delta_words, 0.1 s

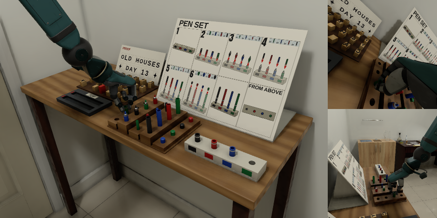R -147 408 765, 0 100 0, 84 0 54, 1, tips 15 35 124, 16 57 125, 7 44 67. Camera 1257, -3 48 87, 100 7 0

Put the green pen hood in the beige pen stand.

R up 11 tipaway 0 close 1t501513496i502489496m500500498
